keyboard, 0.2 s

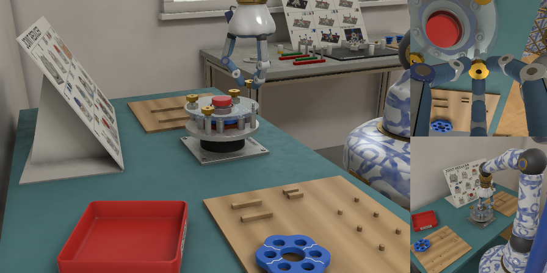R 86 210 861, -1 100 0, 99 1 -10, 20, tips 0 -18 146, 16 9 146, -15 9 146. Base. Camera 361, -1 36 93, 100 3 0

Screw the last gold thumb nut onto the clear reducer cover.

> d3 f10 s11 q5 x15 thumb 0 -3 2 index 5 2 4 middle -4 2 3
